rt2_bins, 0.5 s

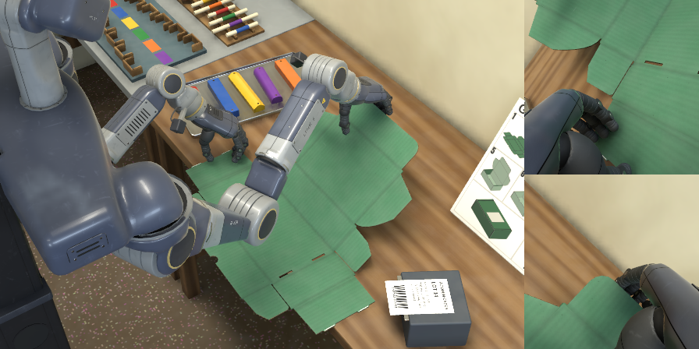R 667 33 153, 8 2 -100, 98 17 8, 72, tips 15 4 124, 21 93 125, 4 90 125, -12 89 122, -28 92 108. L 433 226 18, -3 2 -100, -85 52 3, 40, tips 15 -19 125, 21 -74 125, 4 -74 125, -12 -75 122, -28 -77 109. Base. Camera -173 -942 1259, 37 61 -70, 84 -54 -3

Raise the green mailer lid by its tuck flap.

0 78 129 175 128 124 128 70 128 128 128 128 127 128 128 128 128 128 128 128 128 128 128 128 128 128 128 128 128 139 128 128 128 128 128 128 128 128 128 128 128 128 128 128 128 128 128 128
